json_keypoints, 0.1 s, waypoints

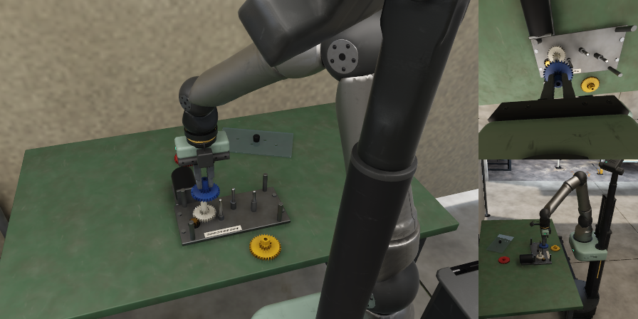R 402 230 141, 0 0 -100, -2 -100 0, 14. Base. Camera -287 332 750, 76 -20 -62, -26 -97 0
{"arm": {"points": [401.9, 229.7, 260.9, 402.0, 247.2, 141.0, 401.1, 212.7, 140.9]}, "base": [0.0, 0.0, 0.000]}

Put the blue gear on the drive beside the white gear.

{"arm": {"points": [400.9, 207.5, 258.4, 401.2, 217.7, 138.4, 401.2, 197.2, 138.4]}, "base": [0.0, 0.4, 0.000]}
